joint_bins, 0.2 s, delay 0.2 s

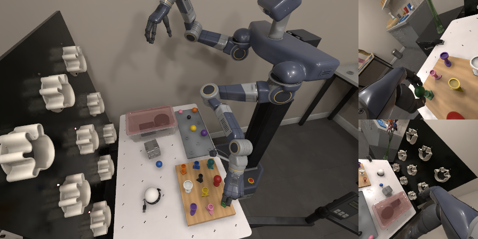R joints 23 110 -35 56 72 -109 3, 552 -150 571, 0 0 -100, 85 52 0, 96, tips 15 -12 123, 21 106 124, 4 106 125, -13 107 122, -28 104 102. L joints -19 75 107 109 -47 -49 -39, 376 486 110, 0 -1 -100, -42 -91 1, 26, tips 15 -25 124, 24 -65 125, 7 -66 125, -10 -43 56, -22 -42 51. Torso joints 617. Base. Camera 605 750 881, -10 -70 -70, -99 17 -3

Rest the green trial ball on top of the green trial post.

128 128 128 128 128 128 128 255 128 128 128 128 128 128 128 128 128 128 128 128 128 128 128 129 125 130 125 131 129 128 30 128 128 128 128 128 128 128 128 128 128 128 128 128 128 128 128 128 128 128
